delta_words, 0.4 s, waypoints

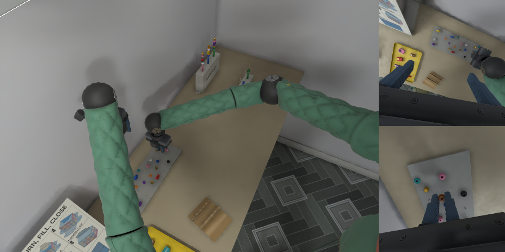R -162 1062 662, 0 100 0, 88 0 -47, 13. L -247 702 465, 0 100 0, 33 0 94, 110. Base. Camera 1123, -2 80 60, 100 2 0

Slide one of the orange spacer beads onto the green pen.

R right 110 up 34 away 80 tipaway 0 close 3 L right 1 up 1 tipaway 0 B500500500
